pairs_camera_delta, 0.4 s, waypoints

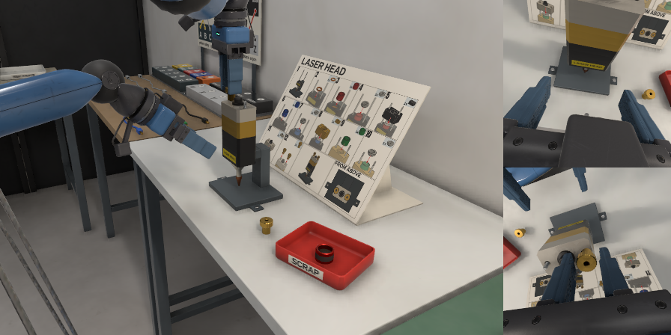R -44 -173 911, 0 91 41, -39 -38 84, 34. L -111 -52 883, 67 44 60, 49 35 -80, 94. Base. Camera 453, 0 -91 -40

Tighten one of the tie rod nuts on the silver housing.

R: position x=+1 y=+0 z=+0 rotation rx=+0.2 ry=-50.5 rz=-22.3 | L: position x=+0 y=+0 z=+0 | base forward=+0 left=+0 turn_left=+0.0
